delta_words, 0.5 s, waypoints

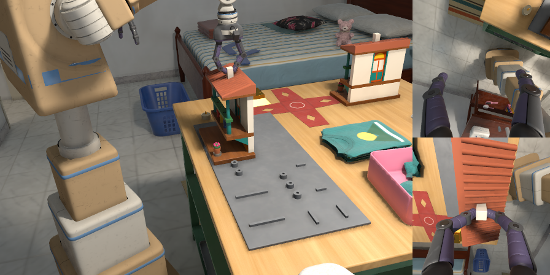R 47 396 1194, 0 100 0, -98 0 -22, 13, tips 0 -15 145, 0 15 146. L -331 348 1515, 0 100 0, 58 0 -81, 126, tips 0 75 146, 0 -74 147. Base. Camera 1457, -3 47 88, 100 7 0

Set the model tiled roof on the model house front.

R down 3 tipaway 0 close 13t500526487i500463477 L near 1
